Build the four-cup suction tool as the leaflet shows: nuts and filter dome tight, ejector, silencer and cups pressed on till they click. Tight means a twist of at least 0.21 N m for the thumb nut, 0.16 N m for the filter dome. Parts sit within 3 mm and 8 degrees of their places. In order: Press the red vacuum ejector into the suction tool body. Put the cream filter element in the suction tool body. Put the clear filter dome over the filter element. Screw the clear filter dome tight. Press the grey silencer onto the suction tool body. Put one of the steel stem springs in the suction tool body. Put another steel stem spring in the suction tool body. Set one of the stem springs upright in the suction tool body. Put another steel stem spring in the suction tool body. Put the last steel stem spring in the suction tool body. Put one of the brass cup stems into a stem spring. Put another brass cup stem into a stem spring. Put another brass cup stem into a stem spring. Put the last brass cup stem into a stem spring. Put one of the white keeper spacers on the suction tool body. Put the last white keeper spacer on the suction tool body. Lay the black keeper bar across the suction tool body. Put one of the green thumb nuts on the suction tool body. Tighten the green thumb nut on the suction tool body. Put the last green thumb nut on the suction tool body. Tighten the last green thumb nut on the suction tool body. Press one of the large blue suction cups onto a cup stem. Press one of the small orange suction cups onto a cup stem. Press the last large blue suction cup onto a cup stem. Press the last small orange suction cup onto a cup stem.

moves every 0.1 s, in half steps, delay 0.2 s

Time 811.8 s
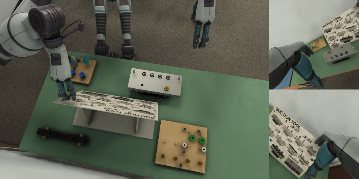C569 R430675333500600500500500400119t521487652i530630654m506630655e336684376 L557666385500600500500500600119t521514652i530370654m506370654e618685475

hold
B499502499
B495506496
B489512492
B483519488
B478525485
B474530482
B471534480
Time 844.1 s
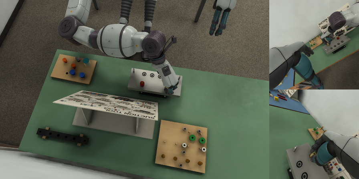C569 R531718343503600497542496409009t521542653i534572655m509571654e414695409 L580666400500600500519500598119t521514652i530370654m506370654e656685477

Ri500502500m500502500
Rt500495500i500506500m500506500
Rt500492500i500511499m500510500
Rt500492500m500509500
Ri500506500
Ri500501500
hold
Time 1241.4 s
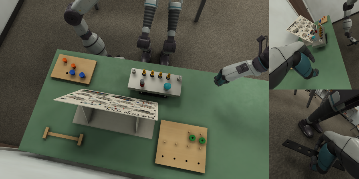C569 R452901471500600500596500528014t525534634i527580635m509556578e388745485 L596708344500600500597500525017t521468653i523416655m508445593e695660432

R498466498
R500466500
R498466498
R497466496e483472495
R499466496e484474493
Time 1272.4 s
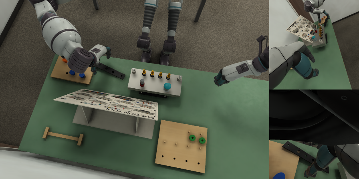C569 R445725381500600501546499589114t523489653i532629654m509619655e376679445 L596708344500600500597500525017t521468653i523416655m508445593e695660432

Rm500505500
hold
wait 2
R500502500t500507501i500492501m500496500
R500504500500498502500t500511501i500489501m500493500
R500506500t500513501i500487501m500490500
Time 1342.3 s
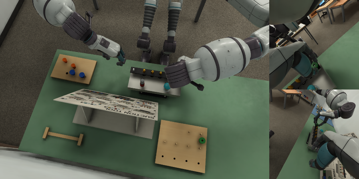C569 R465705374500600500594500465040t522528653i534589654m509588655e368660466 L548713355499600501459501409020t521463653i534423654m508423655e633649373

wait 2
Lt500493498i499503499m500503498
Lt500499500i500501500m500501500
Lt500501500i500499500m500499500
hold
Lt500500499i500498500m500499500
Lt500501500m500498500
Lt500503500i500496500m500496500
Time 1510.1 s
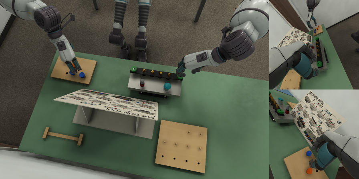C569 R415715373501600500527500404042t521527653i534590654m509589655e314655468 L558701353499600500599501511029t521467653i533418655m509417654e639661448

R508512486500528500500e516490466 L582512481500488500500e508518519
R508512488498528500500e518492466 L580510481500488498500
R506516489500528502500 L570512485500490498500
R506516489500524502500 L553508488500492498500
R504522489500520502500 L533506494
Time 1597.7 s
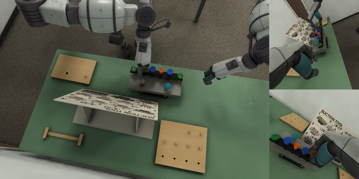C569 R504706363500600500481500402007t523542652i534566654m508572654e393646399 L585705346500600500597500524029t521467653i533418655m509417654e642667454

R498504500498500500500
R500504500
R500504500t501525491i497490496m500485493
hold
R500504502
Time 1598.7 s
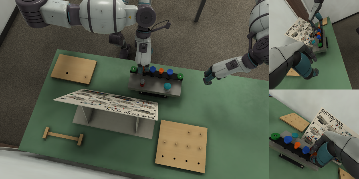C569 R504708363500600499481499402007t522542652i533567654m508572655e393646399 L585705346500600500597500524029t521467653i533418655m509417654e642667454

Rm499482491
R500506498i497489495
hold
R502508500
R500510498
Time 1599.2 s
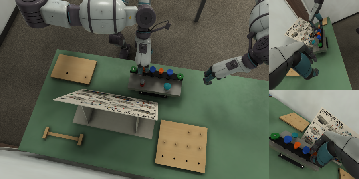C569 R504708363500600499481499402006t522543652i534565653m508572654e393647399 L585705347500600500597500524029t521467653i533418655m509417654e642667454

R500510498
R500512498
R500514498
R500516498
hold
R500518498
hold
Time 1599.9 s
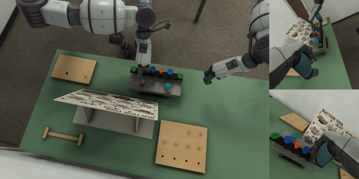C569 R504708363500600498481498402005t521543652i534564653m508572654e394647399 L585704347500600500597500524029t521467653i533418655m509417654e642667454

Rt504530488i496488495m500483492
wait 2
Rt503527490i498489495m500484493
R498516498t503524491i498490496m500485494
R498514498t503523492i498491496m500486494
R500512498t502522492i497492496
R500508498t502521492m500487494
R500506498t502521493i498493497
R500504498t502520493e498496500
R500502498e498494502 Le500500500
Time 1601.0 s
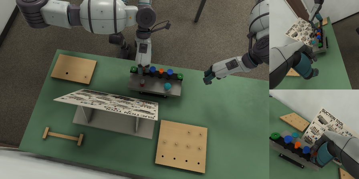C569 R504708363500600499481499402006t522543652i533565653m508573655e394647399 L585705347500600500597500524029t521467653i533418655m509417654e642667454

R499500496
hold
R499498496
R498496498
hold
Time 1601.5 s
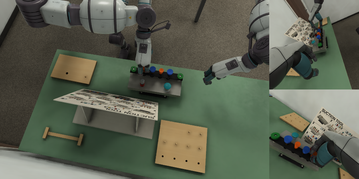C569 R504708363500600499481499402006t522543652i533565653m508573655e394646399 L585705346500600500597500524029t521467653i533418655m509417654e642667454

R499496496t502519494
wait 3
R500498498
R500500498
R500502498
Rt502515495i498495498m500490496
Rt501505499i499498500m500497499
Rt500499500i500501500m500501500
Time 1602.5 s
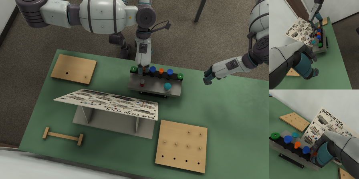C569 R504708363500600499481499402006t522543652i533565653m509573655e393647399 L585705347500600500597500524029t521467653i533418655m509417654e642667454

hold
Rt500499500m500501500
Ri500502500
Rt500498500i500504500m500503500
Rt500493500i501511500m500507499
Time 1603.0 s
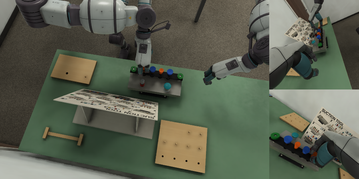C569 R504708363500600499481499402010t521540653i534566653m508575655e393647399 L585705346500600500597500524029t521467653i533418655m509417654e642667454

Rt500488500i502520501m500511499
Rt500491500i500515501m501507499
Rt500496500i499508501m501503500
Rt500501500
hold
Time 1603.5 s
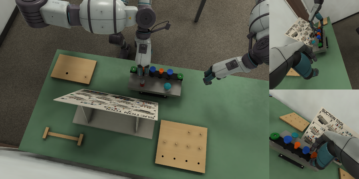C569 R504708363500600499481499402035t521529653i534584654m509585654e393647399 L585705346500600500597500524029t521467653i533418655m509417654e642667454

hold
R500492502
R500484502
R500478502
R500480500
R498480498
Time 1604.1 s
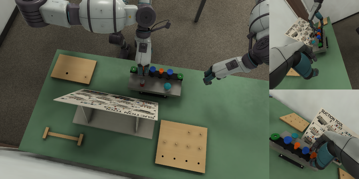C569 R504706363500600499481499402033t521531653i534584654m509585654e393646399 L585705346500600500597500524029t521467653i533418655m509417654e642667454

R496480499
R492478501
R485476505e485482509
R467474510502500500500e468482514
R450470515t500498500i500503500m500503500e451482521 Le500500500
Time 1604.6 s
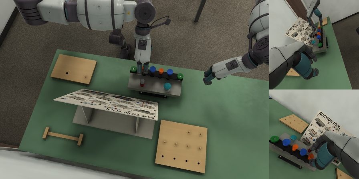C569 R502701364500600499481499402033t521531653i534584654m509585654e392643401 L585705346500600500597500524029t521467653i533418655m509417654e642666454

R437474522t500494500i500507500m500506500e440488526
R433480525t500491500i500510500m500510500e436490528
R434482527t500489500i500511500m500511500
R432484529
R433488531
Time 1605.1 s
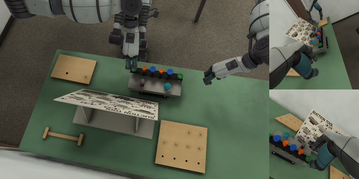C569 R488694369500600499481499402051t521523653i534594655m509594654e377640407 L585705346500600500597500524029t521467653i533418655m509417654e642667454

R435486531
R435488531e438494538
R436488530e440494540
R448488526e450492536
R461492520
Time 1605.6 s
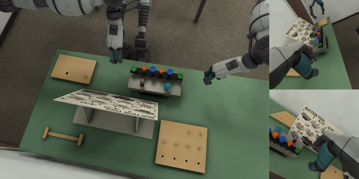C569 R471691377500600499481499402059t521518653i534598654m509598654e360639416 L585705346500600500597500524029t521467653i533418655m509417654e642666454

R479494508
hold
hold
hold
hold
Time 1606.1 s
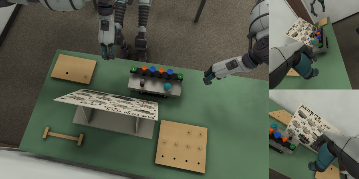C569 R466690379500600500481500402059t521518653i534598654m509598654e355639420 L585705346500600500597500524029t521467653i533418655m509417654e642667454

hold
hold
hold
hold
hold
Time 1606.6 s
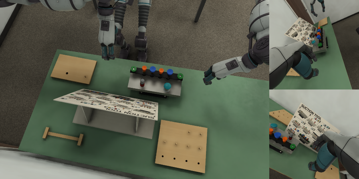C569 R466690379500600500481500402059t521518653i534598654m509598654e356639420 L585705346500600500597500524029t521467653i533418655m509417654e642667454

hold
hold
hold
hold
hold
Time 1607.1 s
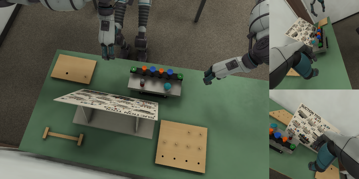C569 R466690379500600500481500402059t521518653i534598654m509598654e356639420 L585705346500600500597500524029t521467653i533418655m509417654e642667454

done
